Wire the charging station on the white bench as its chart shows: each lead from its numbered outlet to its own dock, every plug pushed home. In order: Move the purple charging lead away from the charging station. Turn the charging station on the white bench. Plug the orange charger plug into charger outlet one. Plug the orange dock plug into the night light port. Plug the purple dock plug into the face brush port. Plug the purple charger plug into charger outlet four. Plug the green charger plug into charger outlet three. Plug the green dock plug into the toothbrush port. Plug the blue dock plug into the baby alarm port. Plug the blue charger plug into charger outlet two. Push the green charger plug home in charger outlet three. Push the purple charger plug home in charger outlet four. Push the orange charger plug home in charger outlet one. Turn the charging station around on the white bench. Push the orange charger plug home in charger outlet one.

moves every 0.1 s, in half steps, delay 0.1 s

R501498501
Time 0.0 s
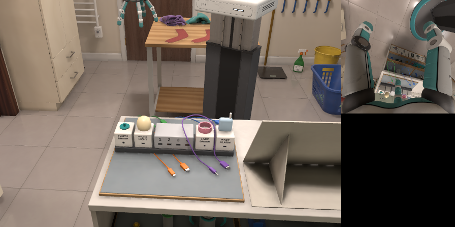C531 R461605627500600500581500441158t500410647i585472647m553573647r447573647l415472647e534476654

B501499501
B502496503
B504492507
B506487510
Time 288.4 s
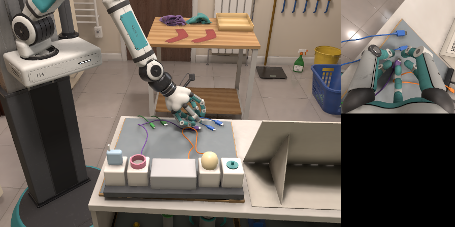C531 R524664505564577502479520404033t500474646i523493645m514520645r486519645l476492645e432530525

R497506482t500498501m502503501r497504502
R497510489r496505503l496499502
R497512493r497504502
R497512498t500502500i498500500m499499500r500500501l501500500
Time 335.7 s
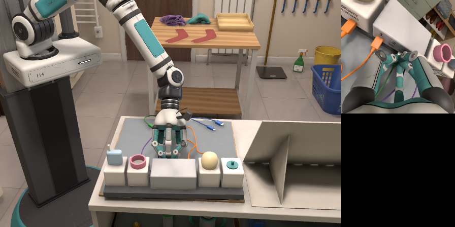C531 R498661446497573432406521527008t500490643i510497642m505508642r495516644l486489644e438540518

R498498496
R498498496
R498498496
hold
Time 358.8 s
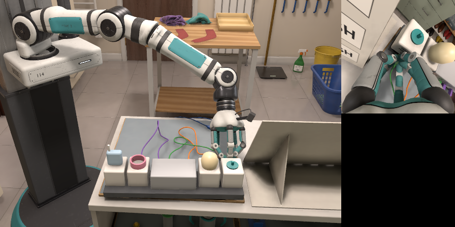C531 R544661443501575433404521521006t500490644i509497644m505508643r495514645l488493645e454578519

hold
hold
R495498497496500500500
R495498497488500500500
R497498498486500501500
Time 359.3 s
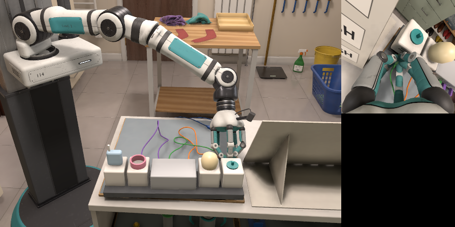C531 R544661443501574432405521521006t500490644i509497644m505508643r495514645l488493645e454578519

R497498498486500501500
R495498497486500501500
R495498497486500501500
hold
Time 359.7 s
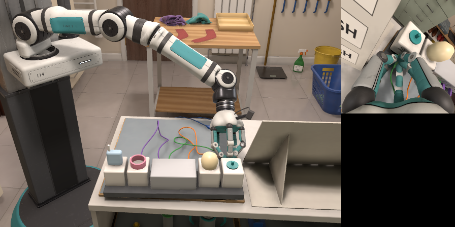C531 R544661443501566425404523519006t500490644i509497644m505508643r495514645l488493645e454579521

R497498501500500500500
hold
R497496498
hold
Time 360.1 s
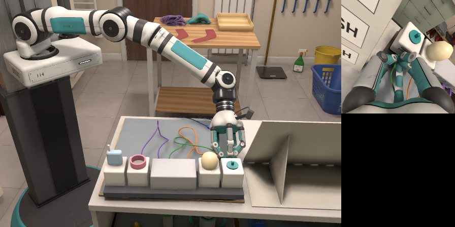C531 R544661443501565424404523518006t500490644i509497644m505508643r495514645l488493645e455579522

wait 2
R497496498498500499500
R495496497496500500500
R495496497496500500500
hold
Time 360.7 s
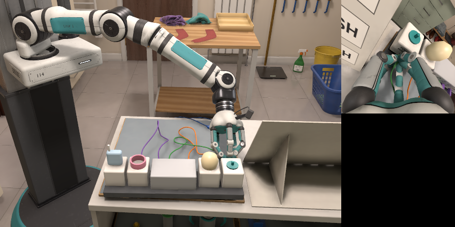C531 R544661443501563423404523518006t500490644i509497644m505508643r495514645l488493645e455579522

R497496498
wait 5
Rt500508495i488504492m494490493r507484490l515509490
Rt500511493i483505488m491487489r509480486l519510486
R496498495m490486489r510480486l520510486
Rt500511493i483506488
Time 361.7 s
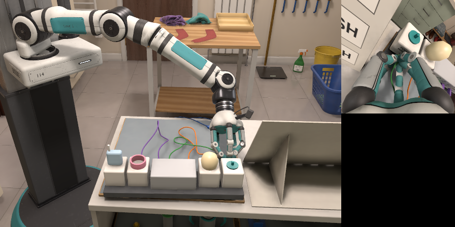C531 R544661443501563423404523518005t500491644i509497644m504507642r495513645l489493645e455579522

R496498495
hold
R496498495
R496498495
hold
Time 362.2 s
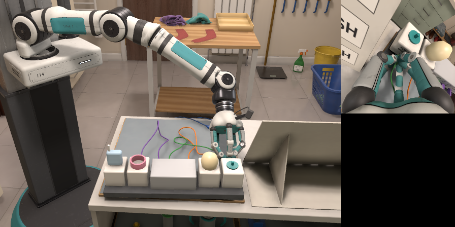C531 R544661443501563423404523518005t500491644i508497644m504507643r495513645l489493645e455580522

hold
R495498492t500516489i477507481m487482483r513475479l525513479
Rt500517488i475508480m487480482r514473478l527513478
R496498491i475508479m486480481r515473477
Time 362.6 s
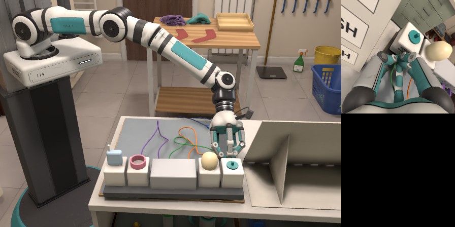C531 R544661443501563423404523518004t500492644i508498643m504507643r495513645l489493645e455580522

R496498491t500516488
R496498488
R496500488
R496500488
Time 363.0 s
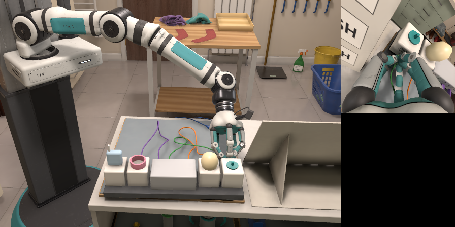C531 R544661443501563423404523518003t500492643i508498643m504507642r495513645l489493645e455580521

R496500488
hold
R494500490l527514478
hold
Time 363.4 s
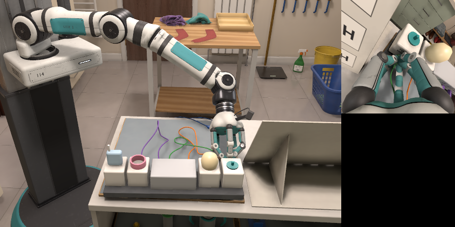C531 R544661442501563423404523518003t500492643i508498643m504507642r495513645l489492645e455581521

hold
R495500492493502500500t500511492i481505486m490485488r511479484l521512484
R496500495487502499500t500507495i487504491m494490492r507484489l516510489
R497500498484500500500t500504497i490503494m496493495r505487492l512508492
R495498497486500501500t500503498i493502496m498495497r503489494l509507494
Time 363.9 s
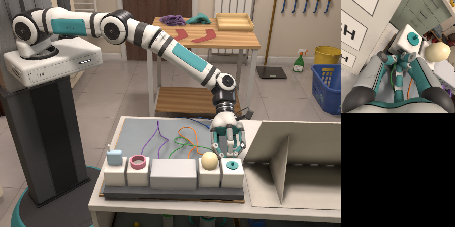C531 R544661442501559419405524517004t500491643i508498643m504507642r495513645l489493645e455582522

R495498497490500501500t500502499i495501497m499497499r502491496l507506496
R495498497t500501500i496501498m500498500r501492497l506506497
R496496500500500500500t500501500i497501498m500499500r501493497l505506497
hold
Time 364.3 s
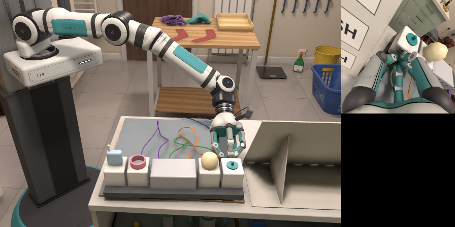C531 R544661442500554416404525516007t500489645i510496645m505508643r494514646l488492646e456583523

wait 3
Rt500501499l505506497
R495498504i497501498m500500499r501493497l504505497
R494496506500498500500i498501499m501500500r500494498l504505498
R494496506t500501500
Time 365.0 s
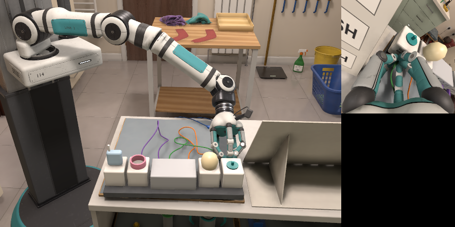C531 R544661442500555416404525516008t500489645i510496645m506508643r494514646l487492646e456583523

Rt500501500l503505498
R497498505t500501500i498501499m500500501
Rt500500499r500495498
Rl503505498
R497496505t500496500i502499500m502503500r498498499l500503499
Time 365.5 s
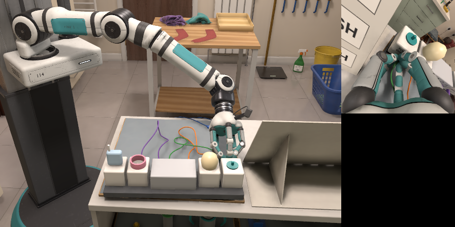C531 R544660443501555416404525515009t500488645i511497645m506509645r494514646l487492646e455581523

R496494507t500489502i510497501m507509501r493504500l492501500
R497490510t500484502i515495502m510513502r490508500l487499500
R498488508i514495501m509512502r490509500l486499500
R498486508t500492500l490499500
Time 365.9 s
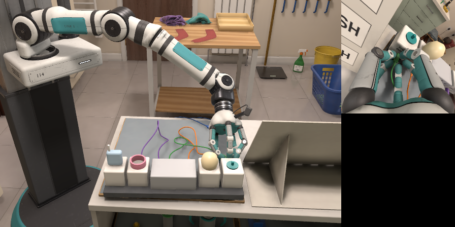C531 R544659444501555416404525515030t500476647i521493646m513518646r487518646l479492646e455580524

R497484512l495500500
R497482517r499501501
R498478522
R500466528
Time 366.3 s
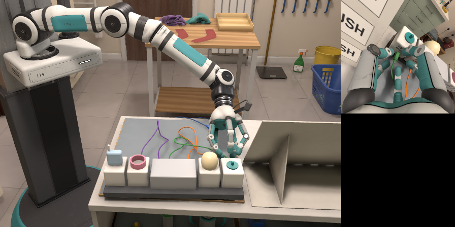C531 R544656447501555416404525515042t500471646i527491646m517523647r482524647l472491646e455577525

R498456531
R496464523
hold
hold
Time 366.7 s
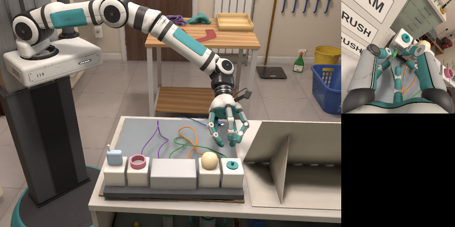C531 R544650452501555416404525515042t500471646i527491646m517523647r483523647l472491646e455570528

R498498499
R497496501
R495490504
R495484509500496500500
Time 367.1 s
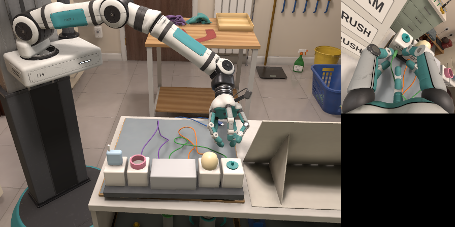C531 R544650452501555416404525515042t500471646i527491646m517523647r483523647l472491646e455570528

R493480524502488504500
R491478543505480508500
R488478567511470509500
R486486587515462509500
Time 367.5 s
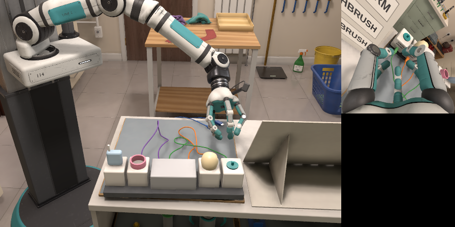C531 R544646459508557418402521504042t500471646i527491646m517523647r483523647l472491646e453561530

R481490598516458507500
R477494605516456507500
R474502606518456506500
R477510605520456502500
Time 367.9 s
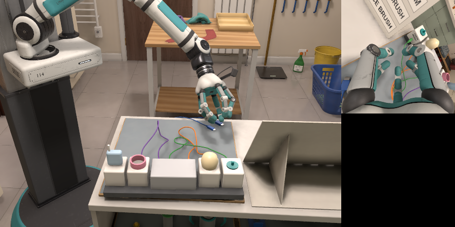C531 R540645481529567431405516475042t500471646i527491646m517523647r483523647l472491646e444541537

R481518594520462502500
R485526580517468503500
R490538557512476503500
R493544535509486501500
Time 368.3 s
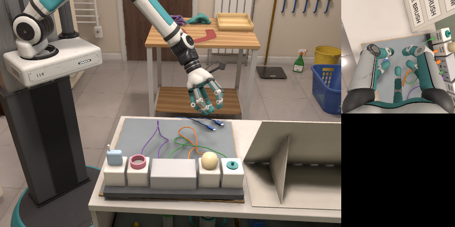C531 R537650501544575450414519453042t500471646i527491646m517523647r483523647l472491646e438532541

R497548517504494500500
R499542506
R497530501
R497516501
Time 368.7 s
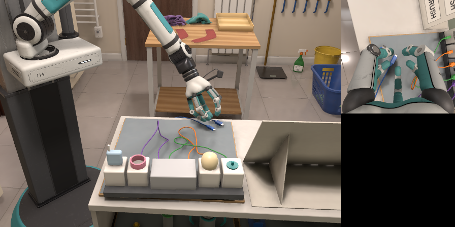C531 R537660505545576454416520449042t500471646i527491646m517523647r483523647l472491646e441535542

R496506500
hold
hold
hold
R498512492502498501500t500503500i498501500m498497499r502497499l502500500
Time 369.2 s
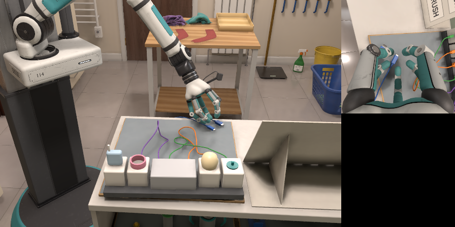C531 R537662504546576454416520450042t500471646i527491646m517523647r483523647l472491646e442537541

R498524487503498502500t500501500i499501500m498498499
R500526488t500505498i494502498m495493497r505493497l507502498
R500518493t500502500i499501500m499498500r502498500l502500500
R499510497t500504501i497501501m498498501r502497501l503501501
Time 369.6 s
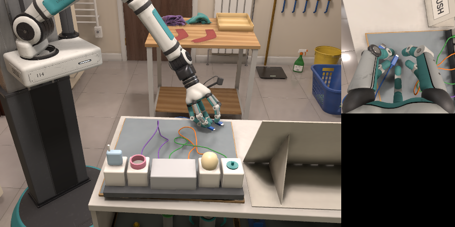C531 R537666503545577456416520449036t500473646i526492646m515521646r485520646l474492646e444540540

R495508501t500504501i497501501m498498501r502498501l503501501
R492506505t500504501i493502501m498497501l507503501
R491506507t500506500i495502500m497495500r503496500l505502500
R492504505t500505500i495502500r499500500l498501500
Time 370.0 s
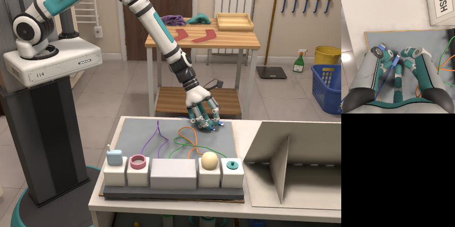C531 R537668503545577456416520449027t500478647i522493647m513518646r488518646l480492646e445541540

R493504503t500506500i494502500m497496500
Rt500506500m497496500
Rt500503500r497500501l497502501
Rt500502498i496501497m497497497r500496499l502504499
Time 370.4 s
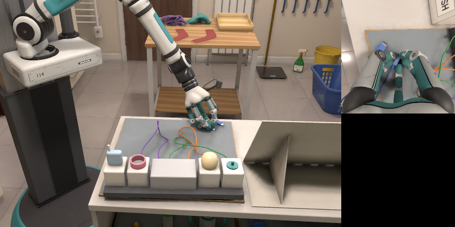C531 R537669503545577455416520449018t500485647i515495647m510514647r491517645l482491645e445541540

Rt500504496i492502494m495494494r503492496l507505497
Rt500508494i488504491m493490492r506488493l511507494
Rl510507494
Rt500505497i492503495
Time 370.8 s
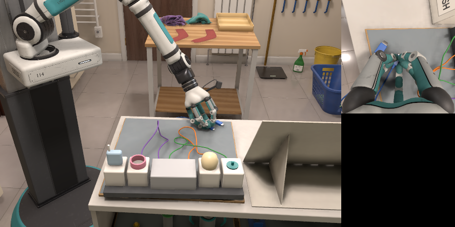C531 R536670504545577456416520449009t500489644i510497643m506509643r493515644l486491644e445541540

Rm497494496
hold
hold
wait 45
R496490500
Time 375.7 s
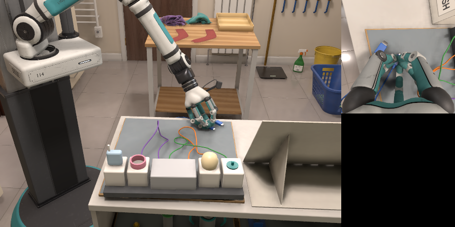C531 R536670503545577455416520449007t500490643i509497643m505508642r494515644l487492643e445541540

R497482498
R497472498
R496468500
R497476501
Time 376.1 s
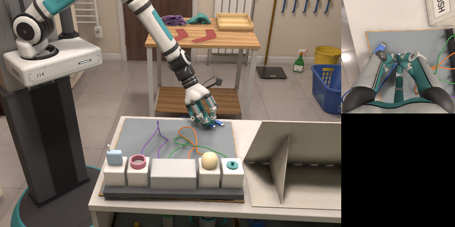C531 R536666503545577455416520449007t500490643i509497643m505508642r494515644l487492643e443539540

hold
hold
hold
hold
hold
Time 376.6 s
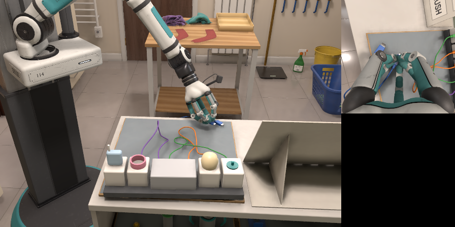C531 R536664503545577455416520449007t500490643i509497643m505508642r494515644l487492643e442537540

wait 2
R496488500
R496478500
R492464498
R485452494500504500500
R470446480501508498500
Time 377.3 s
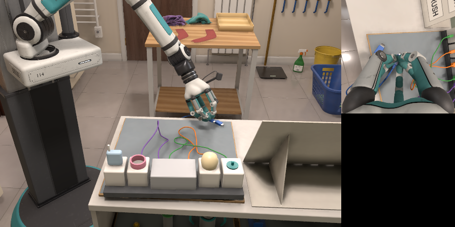C531 R536660503545577455416520449007t500490643i509497643m505508642r494515644l487492643e440535540

R452446467499514497500
R432452455498520499500
R416460445498524499500
R409470439499526497500
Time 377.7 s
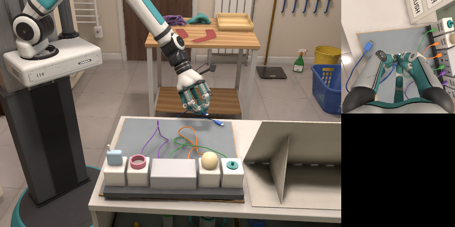C531 R526649496542577451412521457007t500490643i509497643m505508642r494515644l487492643e432526539

R410480437498528499500
R407490438498528499500
R405496437498530499500
R404498438498532499500
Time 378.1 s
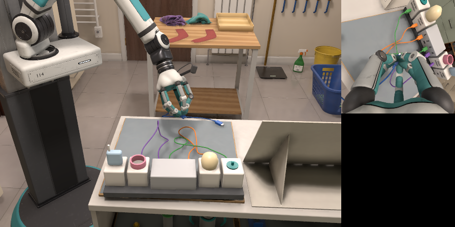C531 R507644483532576443406522476007t500490643i509497643m505508642r494515644l487492643e423519536

R404498438497532501500
R405502437496530500500
R406510435496530500500
R409522439497532501500
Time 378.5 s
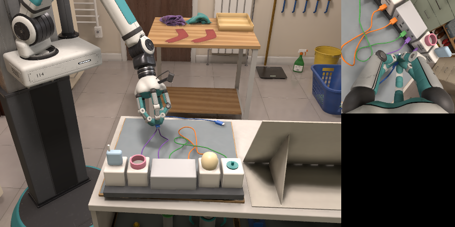C531 R486645469519574436403523497007t500490643i509497643m505508642r494515644l487492643e417516532

R414530442499530502500
R424538448499526502500
R436540450496524502500
R454540461498518503500
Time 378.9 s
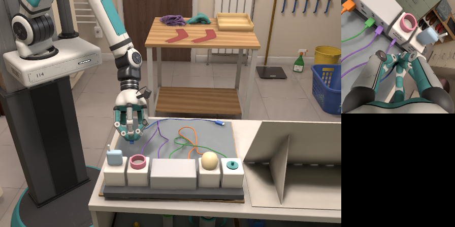C531 R467651455504574433404522518007t500490643i509497643m505508642r494515644l487492643e417519524

R470536473499510502500
R484532484
R493526489
R498518492
